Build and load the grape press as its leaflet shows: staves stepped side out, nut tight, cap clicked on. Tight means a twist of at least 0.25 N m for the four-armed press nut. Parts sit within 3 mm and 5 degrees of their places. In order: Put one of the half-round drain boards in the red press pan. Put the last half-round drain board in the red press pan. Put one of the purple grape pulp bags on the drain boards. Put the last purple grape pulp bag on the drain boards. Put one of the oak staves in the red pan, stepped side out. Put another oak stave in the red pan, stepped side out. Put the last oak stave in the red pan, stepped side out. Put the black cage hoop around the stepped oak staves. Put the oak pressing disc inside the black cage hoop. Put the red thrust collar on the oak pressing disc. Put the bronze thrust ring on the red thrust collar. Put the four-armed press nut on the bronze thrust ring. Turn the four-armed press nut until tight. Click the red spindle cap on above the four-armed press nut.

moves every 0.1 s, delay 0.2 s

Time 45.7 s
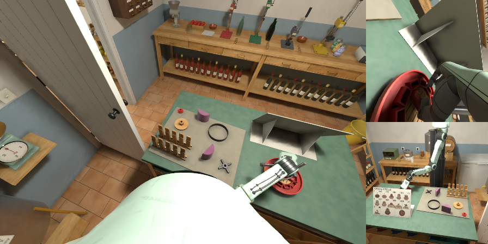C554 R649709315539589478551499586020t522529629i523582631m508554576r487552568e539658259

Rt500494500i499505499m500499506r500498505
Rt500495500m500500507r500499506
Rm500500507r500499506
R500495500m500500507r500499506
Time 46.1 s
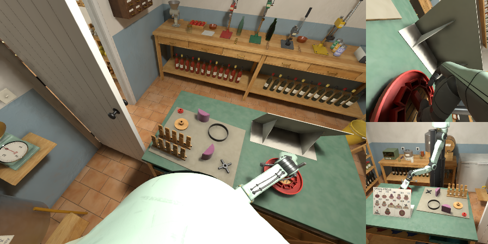C554 R649709315539589478551499586028t522523629i522587631m508553580r487551571e539658259

R500486500m500499506r500498505
R500474500t500502500r500498504
R500463500t500503500m500500502
R500457500
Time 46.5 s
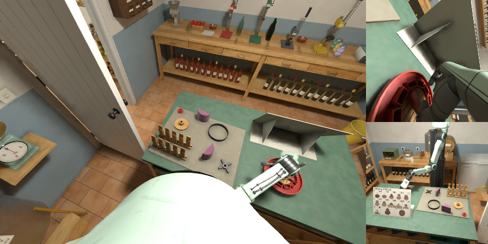C554 R648705315539589478551499586030t522522629i522588630m508553588r487549578e539658258

R500455500i500499500
R501455500
R501455500
R500455500
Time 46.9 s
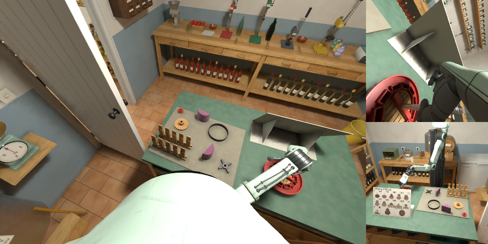C554 R648686315539589479551498586027t522525629i522588630m508553589r487548579e541657260

R500456500
R500461500
R500472500
R500484500
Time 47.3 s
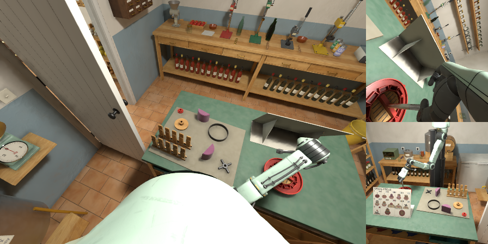C554 R649667315539589479551498586026t522525629i522587630m508553589r487548579e546654262

R501493500
hold
hold
hold
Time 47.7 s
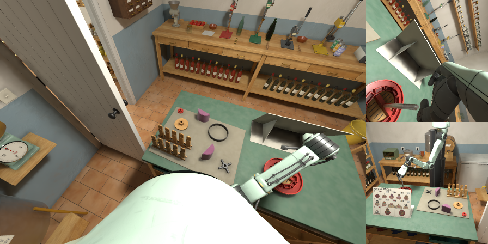C554 R649661315539589478551498586026t522525629i522587630m508553589r487548579e549652264

Rt500500501i500502502m500500501
Rt501495510i500509512m499501514
Rt502481518i501523519m498512537
Rt500470517i506531515m499546554
Rt500470508m501562543
R499500500t497482501i507509501m502551520
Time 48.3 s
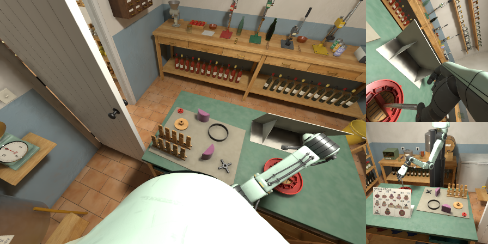C554 R649661315539589478551499586051t523512644i522606648m507558618r487548579e549651264

Rt497493499i504505499m502532503
Rt497497499
Ri501503499
R497500503500500501500t499504501i500496501m500493500
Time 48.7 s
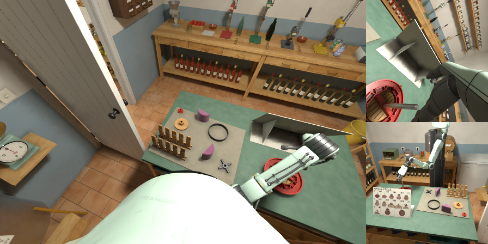C554 R649661315539589478551499586115t520488648i530623650m508621650r487548579e549652264

R491501508500501502500t500509501i500491501m500488500
R482503516501501503500t500511501i500489500m500489500
R472505526501500505500t500511500i500490499m500491500
R464506532500501507500t500510500i500491500m500491500
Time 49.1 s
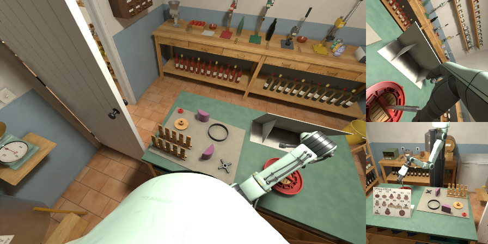C554 R646661317537590478552499585103t519494649i530617651m508615650r487548579e549652265

R459507537500501509500t500510500i500491500m500489500
R457508540501501510500t500510500i500490500m500489500
R457509540501501509500t500511500i500490500m500495500
R457511540501502509500t500503500i500496500m500495500
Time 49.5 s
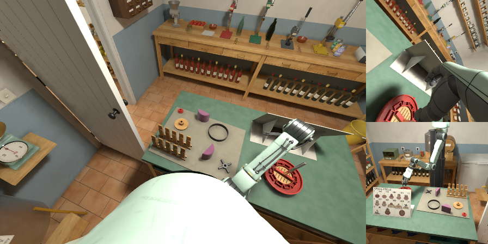C554 R629664332526594478553505585078t519507649i530605650m508603650r487548579e544652270

R458513540501502509500t500502500i500496500
R459513540502501509500t500499500i500499500m500499500
R458514540502501509500t500505500i500497500m500498500r500500499
R458515539501501509500t500501500i500499500m500499500r500500501
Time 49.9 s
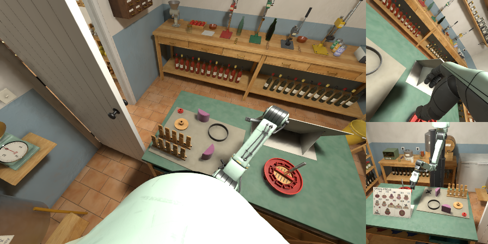C554 R610670350513597479554511583065t519513649i530597650m508597650r487548579e539651278

R458515539501501509500t500502500i500499500m500498500r500500501
R459515540502502509500m500500499
R459515540502502509500
R458514540502502509500m500501500
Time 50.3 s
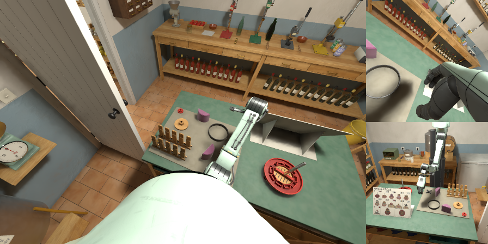C554 R590676367499598480554517582061t520516649i530596650m508596650r487548580e535650285

R458513540502502509500
R458513539502503509500
R458512540503503509500
R458512540503502509500
